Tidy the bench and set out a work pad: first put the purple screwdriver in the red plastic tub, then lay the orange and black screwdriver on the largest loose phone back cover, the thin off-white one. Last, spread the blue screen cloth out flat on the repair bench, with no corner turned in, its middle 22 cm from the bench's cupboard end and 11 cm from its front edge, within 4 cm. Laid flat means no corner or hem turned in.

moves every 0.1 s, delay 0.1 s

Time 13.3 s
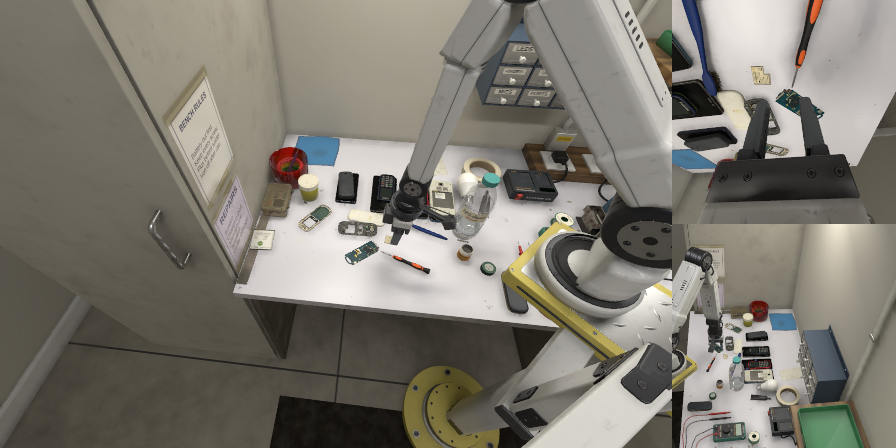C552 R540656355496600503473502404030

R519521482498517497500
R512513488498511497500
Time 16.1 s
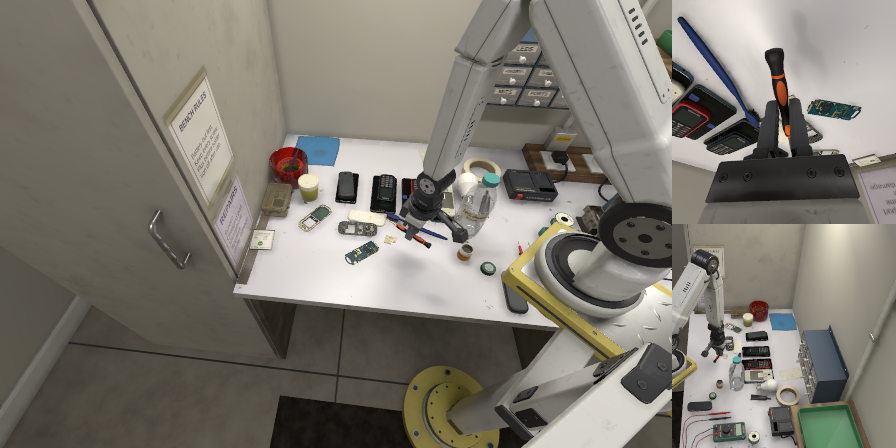C552 R548652364495600507435501424010

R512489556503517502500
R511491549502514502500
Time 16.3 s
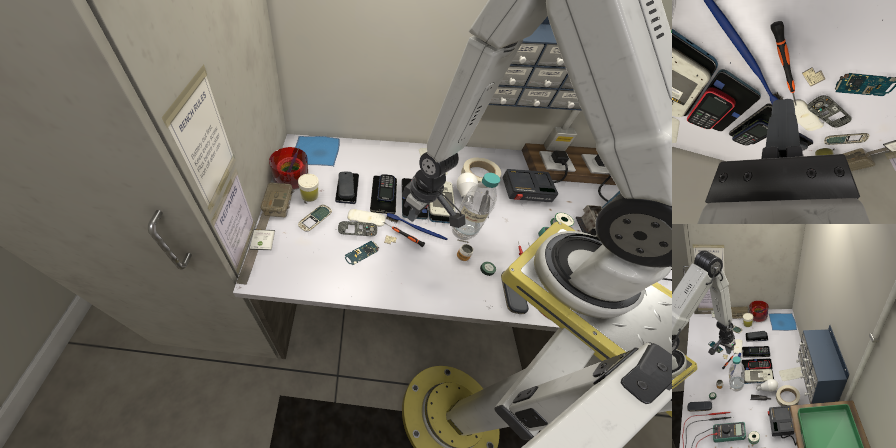C552 R550650376494599509426502433000

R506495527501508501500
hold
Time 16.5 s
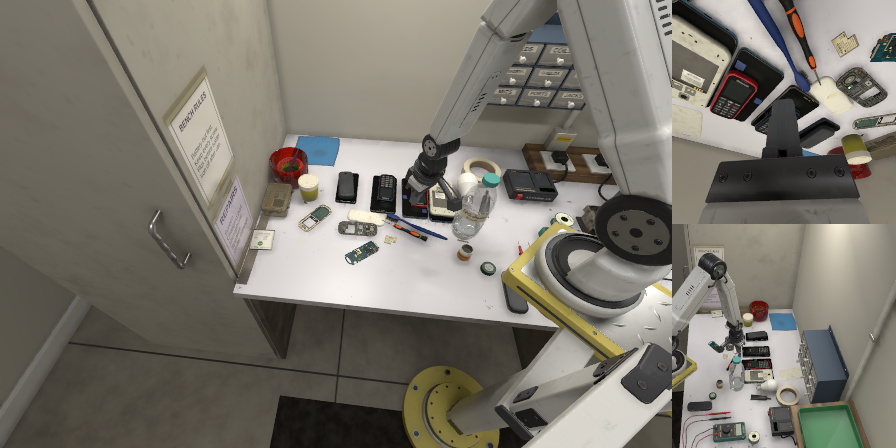C552 R552648386493599511420501441000

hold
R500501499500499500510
